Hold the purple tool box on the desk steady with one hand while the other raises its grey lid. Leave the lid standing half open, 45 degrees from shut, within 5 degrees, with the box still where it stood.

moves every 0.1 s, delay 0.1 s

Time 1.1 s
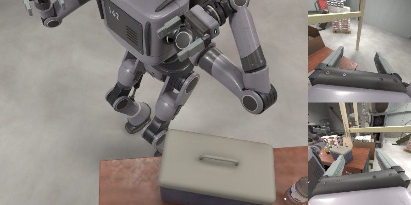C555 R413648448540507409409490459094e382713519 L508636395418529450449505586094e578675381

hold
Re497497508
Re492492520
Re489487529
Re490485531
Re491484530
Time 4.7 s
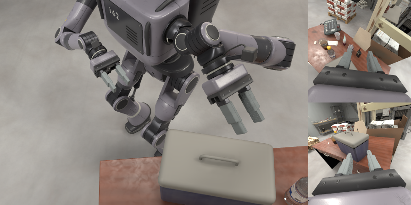C555 R474697403559520422421496439044e404724494 L554638332554550432425492435046e584641397

R524518483502497500500 L510528505503481501500e493480508
R524519483502497500500 L508530506504481501500e490480506
R524519484502498501500 L506532507504482501500e488481502
R523518484502498500500 L504533508503482501500e486483499
R524518484502497500500 L503535509503481501500e484486495
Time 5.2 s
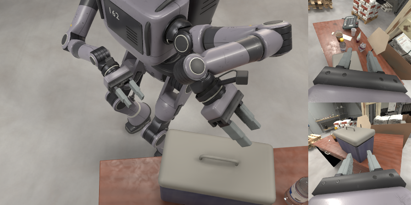C555 R488707394563524426424499435044e412724487 L559656336573554459454496411046e578631399

R523519484 L501537510503481501500e482489492
R522517485501498500500 L499536510503483501500e480488492
R519516487501498501500e510494488 L497533509503485502500e479488493
R514512489501498500500e506492489 L497526508502488502500e481489494
R510509492501499500500e506495493 L497519505501491501500e485492495
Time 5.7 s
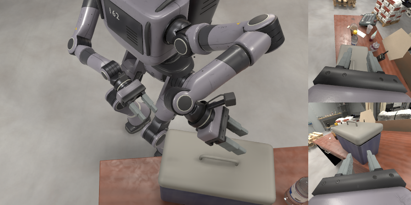C555 R497715386566525429427500432044e419722480 L558673341580557483480499402046e568625395

R506504497 L498510503e491495497
L499504501
hold
R500500500
R500501500 L500501500
R500506500e500506500 L500505500e500506500
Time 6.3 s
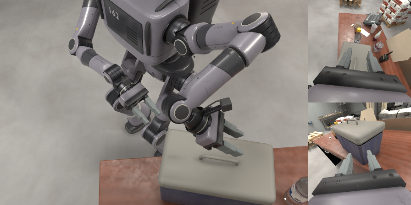C555 R499716386566526429427500432044e420722480 L558675341581557485482500402046e566624395

R500514500e500514499 L500513500e499514500
R500522500e500521500 L500522500e499521499
R500526500e500523501 L500526500e500523498
R500525500e500522501 L500525500e500523498
R500523500e500521500 L500522500e500522499
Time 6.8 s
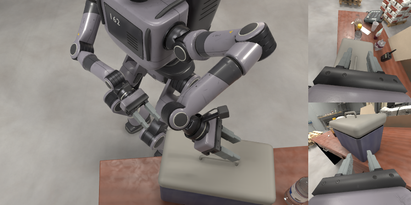C555 R499728386566526429427500432044e420732480 L558687341581557485482500402046e566634394

R500518500e500520499 L500518500e499520501
R500512500e500517498 L500512500e499516502
hold
R500500500
hold
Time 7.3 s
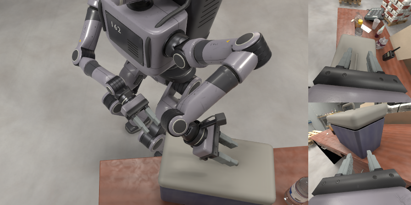C555 R499732386566526429427500432044e420738480 L558690341581557485482499402046e566640395

hold
hold
Re496496498
Re488488494
Re483480491
Re482477491
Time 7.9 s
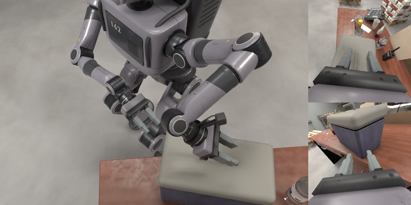C555 R499732386566526429427500432044e416734478 L558691341581557485482500402046e566640395

Re484476491
R500501500e487478491 L501501500
R502500496e495483491 L505509500e499499501
R505499492 L510518500e498497502
R508497489 L514524500500499500500e501500500
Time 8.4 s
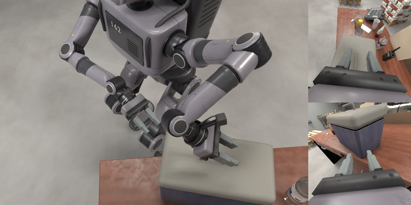C555 R499732384566526429427500432044e412724473 L560694341581557485482500402046e566640395

R509497488 L515526500
R508498490 L511523500
R506500493 L508517500
R503500497 L504509499
hold
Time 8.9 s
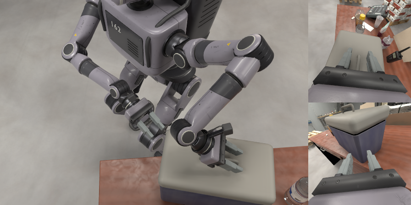C555 R503731380566526429427500432044e416721469 L565704341581557486483500401046e568642394

hold
hold
L500500500500500500460
L500500500500500500460
L500500500500500500460
L500500500500500500463
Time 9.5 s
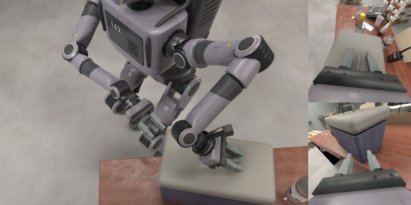C555 R503731380566526429427500432044e416722470 L565704341581557486483500401013e568642394

hold
hold
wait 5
Re497492497
Re496487495
R500500499 L498500502
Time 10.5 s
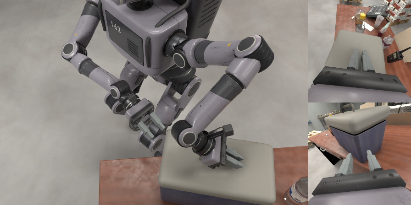C555 R503731380566526429427500432044e415719469 L565704341581558486483499401013e568643394

R501500499 L493500506
L488500511
R501500500 L485500515
L484500517
L485500517
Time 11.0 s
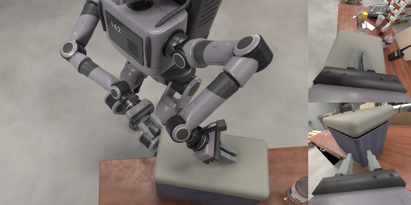C555 R503731380566526429427500432044e415718468 L560704346581557486483499401013e566641394

L487500515e490490503
L490500511e487488504
L493500508e490490504
hold
hold
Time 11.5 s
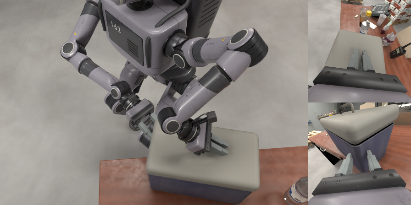C555 R503731380566526429427500432044e415718468 L555704351581557486483499401013e562637395

hold
R501499500500500500497 L499499501
R501499500500500500496 L499497501
R501499500500500500509 L499495501
L499493500
R502500501500499500497 L498491500
L498491500
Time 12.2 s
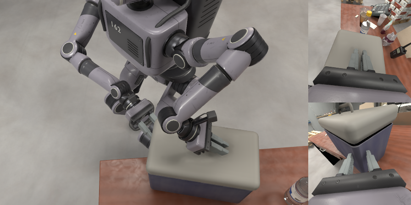C555 R503731379565526429426500432040e415719468 L556704351581558486483500401013e562637396

hold
R501500500500500500497 L498495500
hold
R502500500500499500497
hold
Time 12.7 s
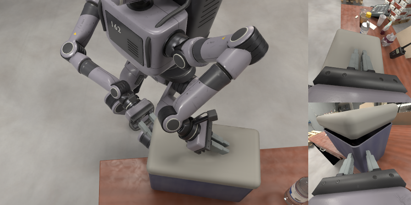C555 R503731380565526429426500432038e415719468 L555702351581558487484500401010e562637396

hold
R501500499500500500496
hold
hold
L498495499504501499500
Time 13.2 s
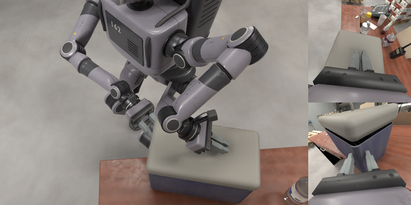C555 R503731380566526429427500432037e415718468 L556702351581558487484500401010e562637396

L497493496508501499500
L497492494512501498500
L497491493515501497500
L496490491518501497500
R502500500 L495490489519501497500
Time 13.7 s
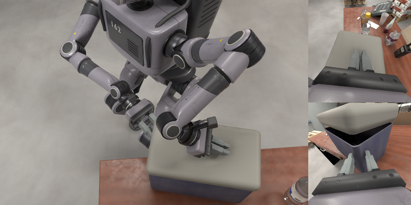C555 R503731380566526429427500432036e415718468 L555700348582557497484518403010e558638392

L495490488520500497500
L495491487520500497500
L495492486520500497500
L495493485521499497500
L495494484521499497500
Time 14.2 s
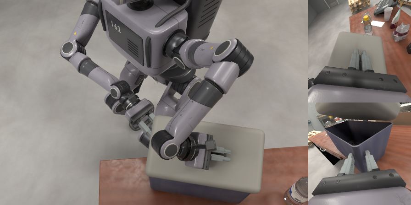C555 R503731380565526429426500432036e415718468 L554695341586550513484549414010e548641384

L495495484520499497500
L495497485518499497500
L495499486517500497500
L496500488514500498500
L496501491511499498500
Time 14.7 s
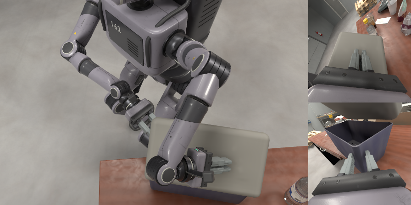C555 R503731380565526429426500432036e415718468 L553692333588539527488573433010e533645378

L497502495507499499500
hold
L498503500
hold
R501499501500499500530 L498503499
R496498506 L502501496501501500500
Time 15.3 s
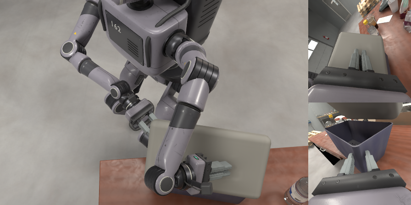C555 R503731380566526429427500432035e415718468 L552691331588536530489578438010e530647377

R490496513 L507500491499502500500
R480495520 L514500486498503500500
R476492526 L519500482499503500500
R472491529 L519500482499503500500
R471491530 L517499484499502500500
